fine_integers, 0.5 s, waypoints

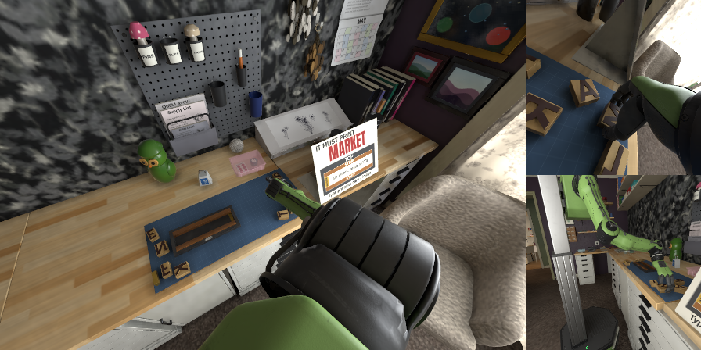R 312 -505 769, 0 0 -100, -47 -88 0, 45, tips 15 17 124, 24 77 125, 7 77 125, -10 41 58. Base. Head -48 50. Camera 102 -58 1550, 43 -48 -77, -74 -67 0
31164,-50463,76876,30460,-7682,57,4531,1500,1663,12436,2411,7699,12532,680,7688,12513,-986,4076,5775,0,0,0,-8371,8716

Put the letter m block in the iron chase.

31100,-50498,81340,30455,-7676,60,3079,1599,3132,12225,2263,6953,12431,650,6929,12332,-987,4240,5598,-1,0,-4,-8366,8715
